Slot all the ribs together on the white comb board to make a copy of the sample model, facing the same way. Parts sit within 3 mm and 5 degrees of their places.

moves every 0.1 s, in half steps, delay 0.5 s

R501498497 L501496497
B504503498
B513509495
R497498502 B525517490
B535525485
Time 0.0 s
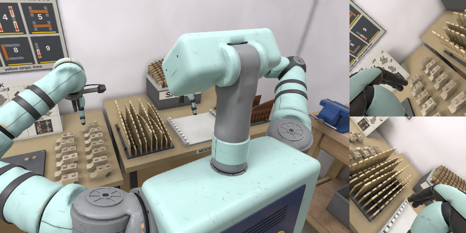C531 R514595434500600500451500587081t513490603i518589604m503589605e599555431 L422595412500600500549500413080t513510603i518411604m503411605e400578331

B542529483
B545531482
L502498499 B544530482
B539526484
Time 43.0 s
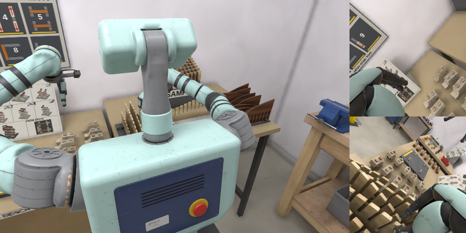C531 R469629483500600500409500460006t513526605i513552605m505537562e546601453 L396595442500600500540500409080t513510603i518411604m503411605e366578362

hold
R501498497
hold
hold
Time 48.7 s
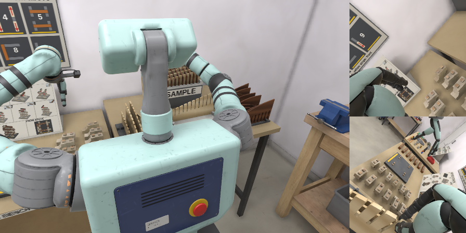C531 R473596486500600501404500471000t513532604i514546606m505538553e549581455 L396595442501600500540500409080t513510603i518411604m503411605e366578362

R542492517500530500500
R542490517501530502500
R542488517501530502500
R542490517500530500500
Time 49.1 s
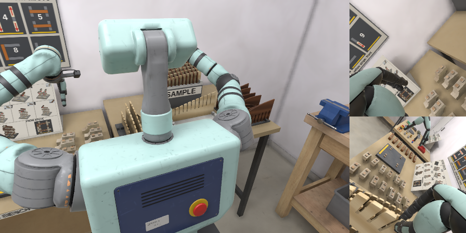C531 R480595489499600501401499487000t514532605i514546606m505538553e556581454 L396595442501600500540500409080t513510603i518411604m503411605e366578362

R542492517502530499500
R544492516502530499500
R544490516501532502500
R542490517501532502500
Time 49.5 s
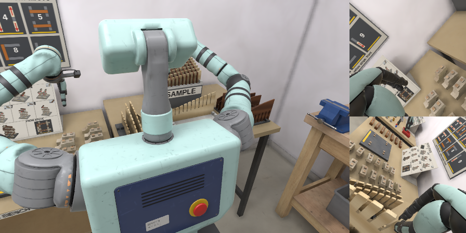C531 R489594493499600502401499510000t514532605i514546606m505538553e566580452 L396595442501600500540500409080t513510603i518411604m503411605e366578362

R542490517500530500500
R542492517500530500500
R542492517502530499500
R542492517502530499500
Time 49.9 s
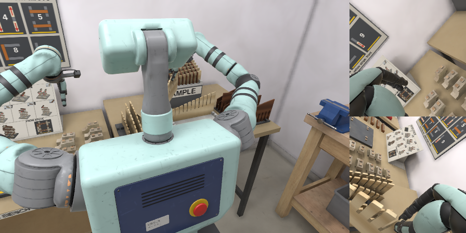C531 R499593498499600503406498533000t514532605i514546606m505538553e574578449 L396595442500600500540500409080t513510603i518411604m503411605e366578362

R541492516501530502500
R541492516501530502500
R542490517502532499500
R543490519502532499500
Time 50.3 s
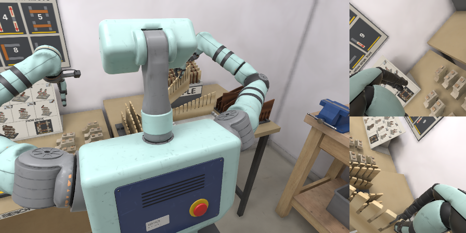C531 R508591502499600503416497555000t514532605i514546606m505538553e580576445 L396595442500600500540500409080t513510603i518411604m503411605e366578362

R543492519503530501500
R542494517501530502500
R539502517500530500500
R534526515502526499500
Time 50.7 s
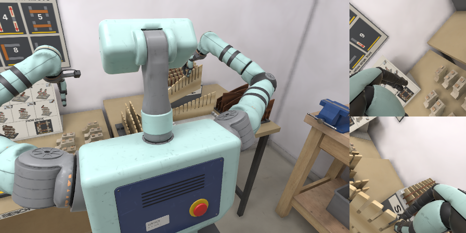C531 R518591507499600504431497573000t514532605i514546606m505538553e585574442 L396595442500600500540500409080t513510603i518411604m503411605e366578362

R528552512502520499500t501511496
R519566505500512500500e514514492
R510568501500508500500
R507562500
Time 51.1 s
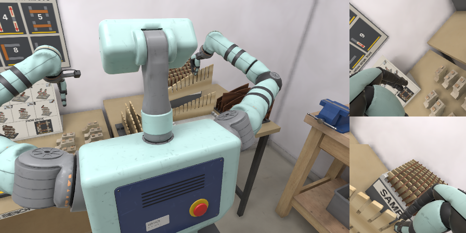C531 R528590511499600504451496587000t514532605i514546606m505538553e588572439 L396595442500600500540500409080t513510603i518411604m503411605e366578362

R503554498503502501500
R501548497501504502500
R502542499
R502536499
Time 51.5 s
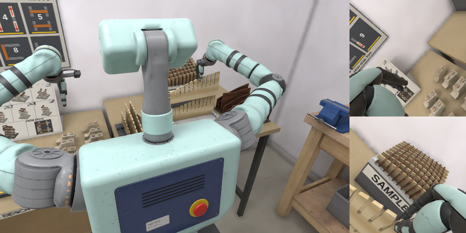C531 R534600514500600505465496593000t514532605i514546606m505538553e591574437 L396595442500600500540500409080t513510603i518411604m503411605e366578362

R502530499502502499500
R503522498
R503516498
R501508497
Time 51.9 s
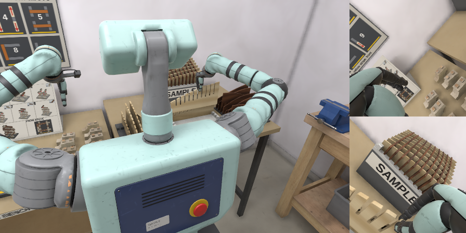C531 R535614515500600505468495595000t514532605i514546606m505538553e593578436 L396595442500600500540500409080t513510603i518411604m503411605e366578362

R499502498
R499500498
hold
hold
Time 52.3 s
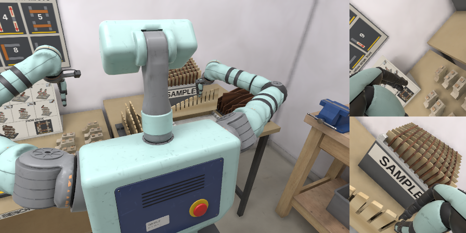C531 R535622515500600505469495595000t514532605i514546606m505538553e593580436 L396595442500600500540500409080t513510603i518411604m503411605e366578362

hold
hold
hold
R498494497
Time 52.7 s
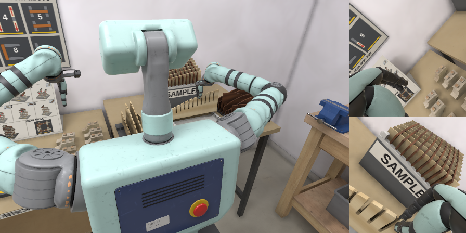C531 R536624516500600506469495595000t514532605i514546606m505538553e593581436 L396595442500600500540500409080t513510603i518411604m503411605e366578362

hold
hold
hold
R500496496
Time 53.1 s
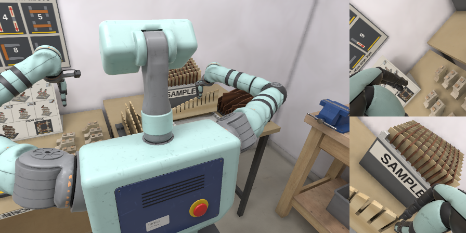C531 R536624516500600506469495595000t514532605i514546606m505538553e593581436 L396595442500600500540500409080t513510603i518411604m503411605e366578362

R500496496498498501500
hold
R499496498500496500500
hold
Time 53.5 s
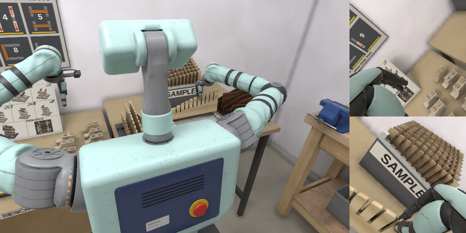C531 R535624516500600506469495595000t514532605i514546606m505538553e593581436 L396595442500600500540500409080t513510603i518411604m503411605e366578362

R500496496499496498500
R500496496499496498500
R500494496500496500500
hold
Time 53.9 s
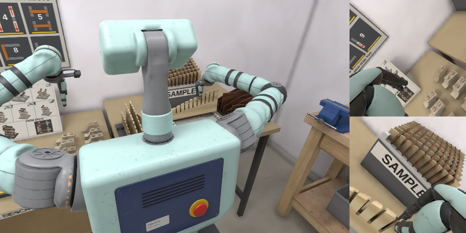C531 R535624515500600505468496595000t514532605i514546606m505538553e593581436 L396595442500600500540500409080t513510603i518411604m503411605e366578362

R498496497500498500500
hold
R501496497
R501496497
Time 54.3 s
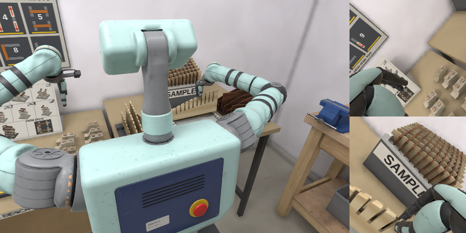C531 R535624515501600504465496594000t514532605i514546606m505538553e593581436 L396595442500600500540500409080t513510603i518411604m503411605e366578362

hold
hold
hold
R499498498
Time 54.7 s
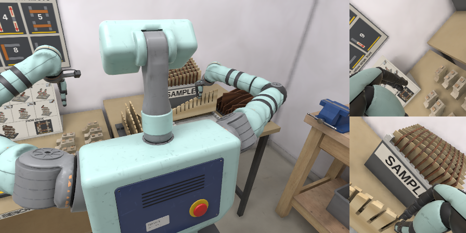C531 R535624515500600504464496593000t514532605i514546606m505538553e593581436 L396595442500600500540500409080t513510603i518411604m503411605e366578362

R499498498500498500500
R499498498
hold
hold
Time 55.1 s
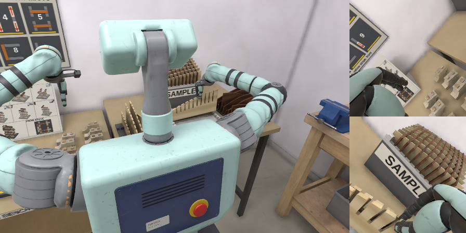C531 R535624515500600504464496593000t514532605i514546606m505538553e593581436 L396595442500600500540500409080t513510603i518411604m503411605e366578362

R499498498
R501500497
R501502497
R501502497
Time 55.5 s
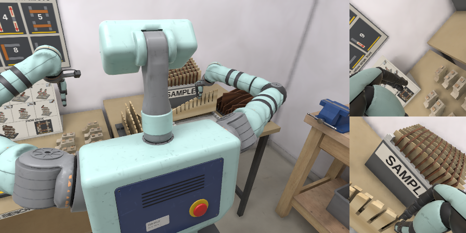C531 R535624515500600504463496593000t514532605i514546606m505538553e593582436 L396595442500600500540500409080t513510603i518411604m503411605e366578362

R498502497
R498500497
R501500497
R501500497
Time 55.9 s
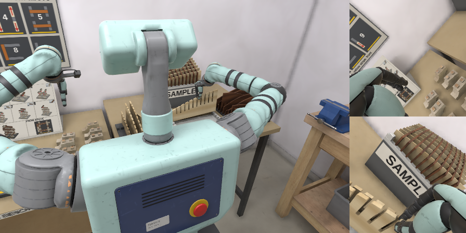C531 R535625515500600504463496593000t514532605i514546606m505538553e593582436 L396595442500600500540500409080t513510603i518411604m503411605e366578362

R499500498
R498502497
R498502497
R499502498
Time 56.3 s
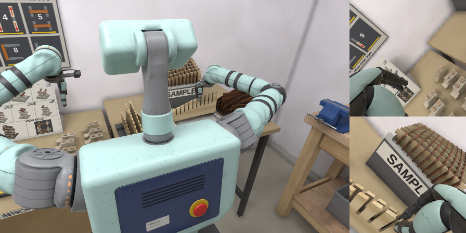C531 R535626515500600504463496593000t514532605i514546606m505538553e593582436 L396595442500600500540500409080t513510603i518411604m503411605e366578362

R501500497
hold
hold
hold
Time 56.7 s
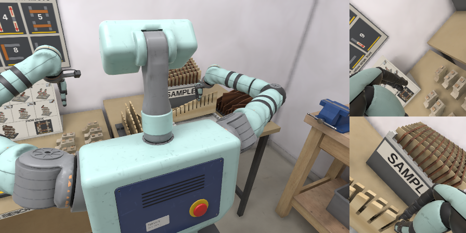C531 R535627515500600504463496593000t514532605i514546606m505538553e593583437 L396595442500600500540500409080t513510603i518411604m503411605e366578362

hold
R499498498503500501500t500511496
R501500497
R500500496
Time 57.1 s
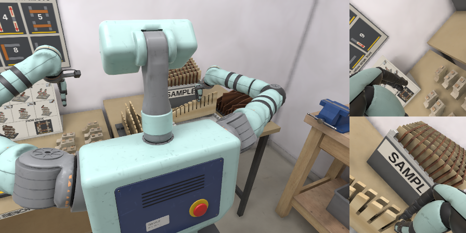C531 R535628516500600504463496593000t514532605i514546606m505538553e593583437 L396595442500600500540500409080t513510603i518411604m503411605e366578362

R500498496
R501500497
R502500499499498503500
R502500499
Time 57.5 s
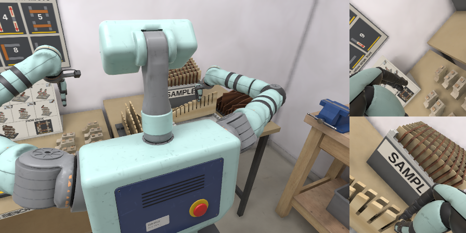C531 R535628516500600505463496593000t513532605i514546606m505538553e593583436 L396595442500600500540500409080t513510603i518411604m503411605e366578362

R503498498499500503500
R503498498
R503500498499500503500
R502500499
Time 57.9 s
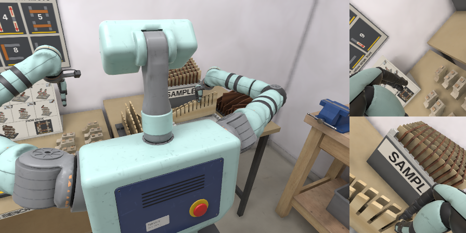C531 R535629515500600505463495593000t513532605i514546606m505538553e594584436 L396595442500600500540500409080t513510603i518411604m503411605e366578362

R502500499499500503500
R502500499
R502500499499500503500
R502498499
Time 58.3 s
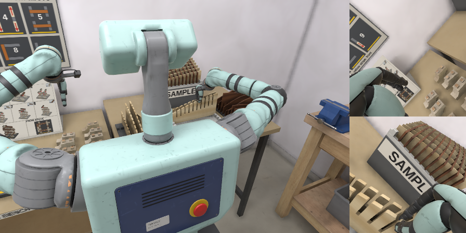C531 R536630516498600504462495593000t513532605i514546606m505538553e594584436 L396595442500600500540500409080t513510603i518411604m503411605e366578362

R502498499
hold
hold
R501498495t501508497i501492497
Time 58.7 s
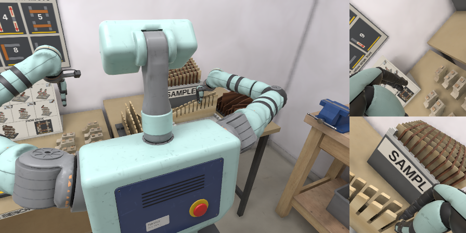C531 R536631516496600503463495593000t513532605i514546606m505538553e594584436 L396595442500600500540500409080t513510603i518411604m503411605e366578362

Rt500503499i500497499
Rt500499500i500501500
Rt500499500i500501500
Rt500498500i500502500
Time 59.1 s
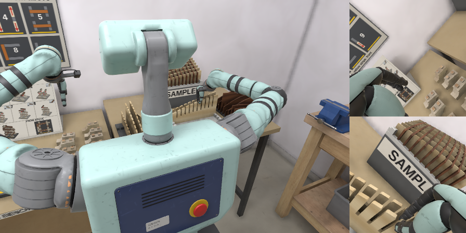C531 R537632516495600503463495593000t513533605i514546606m505538553e594585436 L396595442500600500540500409080t513510603i518411604m503411605e366578362

Rt500498500i500502500
Rt500496500i500504500
Rt500497500m500500501
Ri499502500m500501503
R500490496m500499505
R500484496m500499507
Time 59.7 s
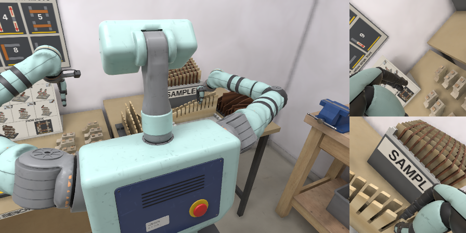C531 R537632516495600503463495593000t513531605i514548606m505538553e594585435 L396595442500600500540500409080t513510603i518411604m503411605e366578362

R498474497
R496466498500498500500m500501503
R489464493500494500500m500500502
R478466485500488500500
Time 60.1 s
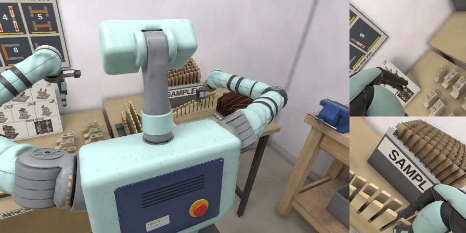C531 R537632516495600503463495593005t513527605i514551606m505538554e594585435 L396595442500600500540500409080t513510603i518411604m503411605e366578362

R466474480500480500500
R455486477500476500500m500500501
R448492474500472500500m500500501
R442494471500468500500
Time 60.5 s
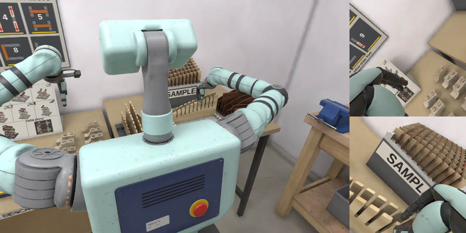C531 R537627516495600503462495592005t513527605i513551606m505537560e594583435 L396595442500600500540500409080t513510603i518411604m503411605e366578362

R441496469502468499500
R443498468503468501500
R444500470501468502500
R444502470500468500500
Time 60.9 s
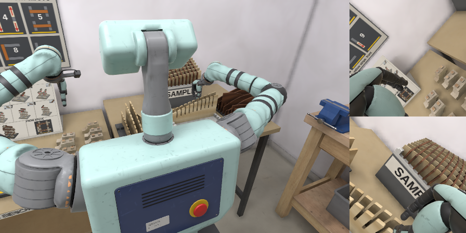C531 R529622512495600502450495586004t513527605i513551606m505537562e593582437 L396595442500600500540500409080t513510603i518411604m503411605e366578362

R442500471500466500500
R442498471500466500500
R442498471500468500500
R442498471500468500500
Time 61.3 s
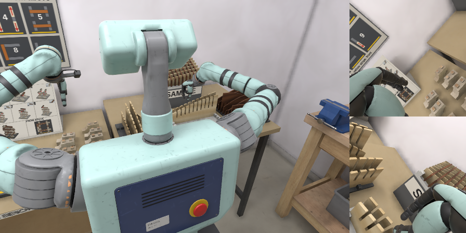C531 R516622506495600502430495571004t513527605i513551606m505537562e590585439 L396595442500600500540500409080t513510603i518411604m503411605e366578362

R445498472502468499500
R445500469503468501500
R444500470501468502500
R442498471500468500500
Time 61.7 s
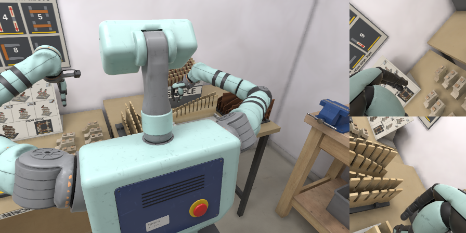C531 R504623500495600501414495551004t513527605i513551606m505537562e583589444 L396595442500600500540500409080t513510603i518411604m503411605e366578362

R441498469500468500500
R443498468500468500500
R443498468502468499500
R443498468502468499500
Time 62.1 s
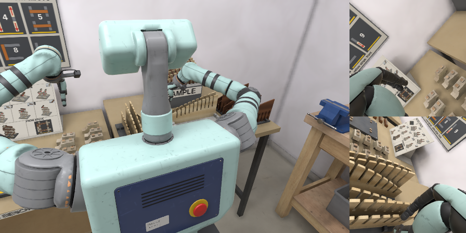C531 R491623494495600501404495528004t513527605i513551606m505537562e575592448 L396595442500600500540500409080t513510603i518411604m503411605e366578362

R446498471501470502500
R454498476501474502500
R460500479502478499500
R464502481502480499500
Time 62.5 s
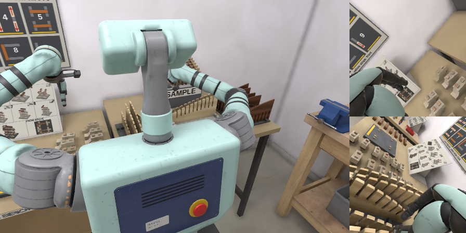C531 R478624488495600499400495504004t513527605i513551606m505537562e564594452 L396595442500600500540500409080t513510603i518411604m503411605e366578362

R470504485500484500500
R479506487500488500500
R487506489501492502500
R492504493501494502500
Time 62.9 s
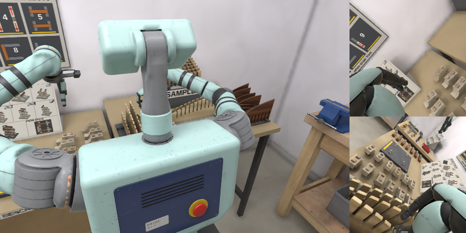C531 R466624482495600499402495481004t513527605i513551606m505537562e552596454 L396595442500600500540500409080t513510603i518411604m503411605e366578362

hold
hold
hold
hold
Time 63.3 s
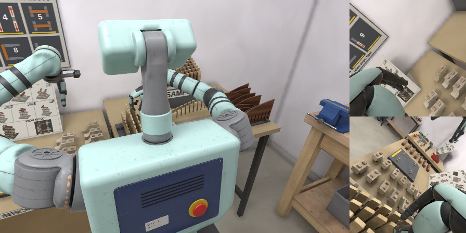C531 R459626479496600499405496468004t513527605i513551606m505537562e543597454 L396595442500600500540500409080t513510603i518411604m503411605e366578362

hold
R503498498
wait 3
R502500499
R502504499
R502508499
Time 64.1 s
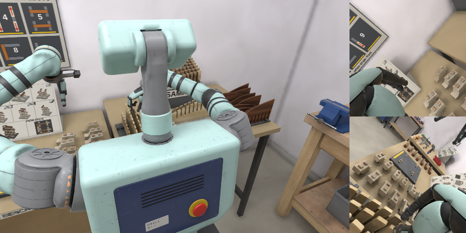C531 R457627479496600499406495466004t513527605i513551606m505537562e542597454 L396595442500600500540500409080t513510603i518411604m503411605e366578362

R502508499
R503508498
R503510498
R503508498
R501508497
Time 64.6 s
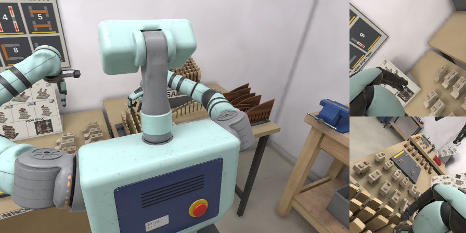C531 R457628479496600499406495466004t513527605i513551606m505537562e542598454 L396595442500600500540500409080t513510603i518411604m503411605e366578362

R501508497
R502508499
hold
hold
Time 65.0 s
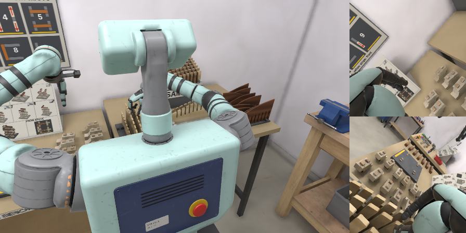C531 R458631479496600499406495466004t513527605i513551606m505537562e542599454 L396595442500600500540500409080t513510603i518411604m503411605e366578362

R502498496
hold
Rt500502500i500497500
Rt500505500i501493500
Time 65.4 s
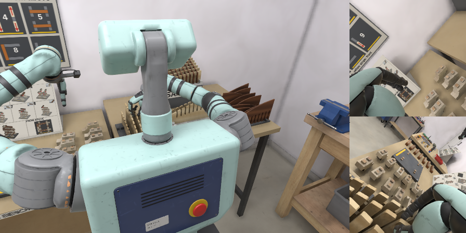C531 R458633479496600499406495466004t513527605i513551606m505537562e542601453 L396595442500600500540500409080t513510603i518411604m503411605e366578362

Rt500505500
Rt500505500i501493499
Rt500502500i500496499
Rt500505498i501493498m500500499
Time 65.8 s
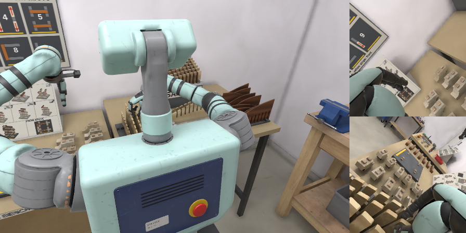C531 R458633479496600499406495466004t513527605i513551606m505537562e543601453 L396595442500600500540500409080t513510603i518411604m503411605e366578362

Rt501510496i502489496m500500497
Rt501512495i502487495
Ri502488495m500500497
Rt501513496m500500497
Rt501512496
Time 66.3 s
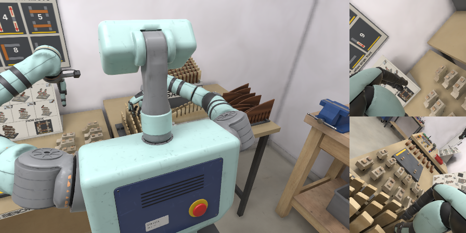C531 R458633479496600499406496466000t513531605i514546606m505537562e543601453 L396595442500600500540500409080t513510603i518411604m503411605e366578362

Rm500500497
R502492499
R501488497
R501484497m500500498
R502478499
R502470499e493476504
R502462499m500501498
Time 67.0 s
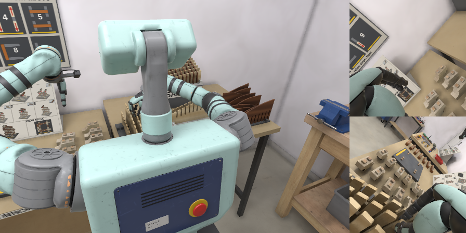C531 R458633479496600499406495466000t513531604i514545606m505537556e543601453 L396595442500600500540500409080t513510603i518411604m503411605e366578362

R503456501
R503450498
R502444496
R502438496
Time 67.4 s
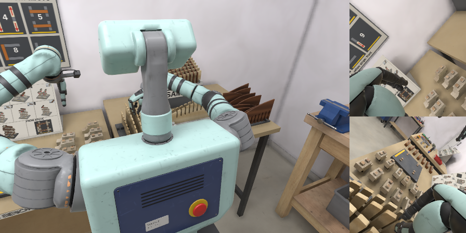C531 R458630479496600499406495466000t513531604i514545606m505537554e542599454 L396595442500600500540500409080t513510603i518411604m503411605e366578362

R502436496
R503436498
R503436498500502500500
R506440499t502512496
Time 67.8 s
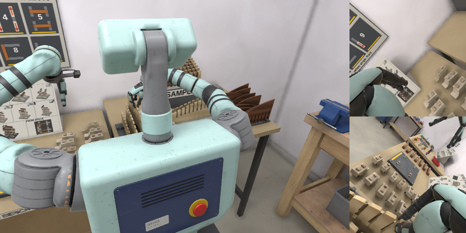C531 R458620479496600499406495466000t513531604i514545606m505538553e542593455 L396595442500600500540500409080t513510603i518411604m503411605e366578362

R513448502500506500500
R516458504500508500500
R522470506502510499500
R525480507502512499500
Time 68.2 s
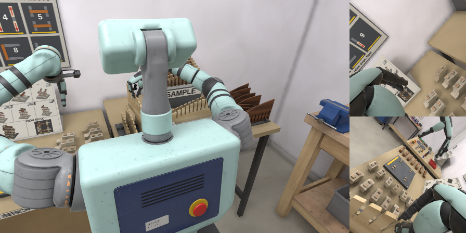C531 R458607479496600499406495466000t513531604i514545606m505538553e541586455 L396595442500600500540500409080t513510603i518411604m503411605e366578362

R522486506500512500500
R519492505500510500500
hold
R503496498t503512496
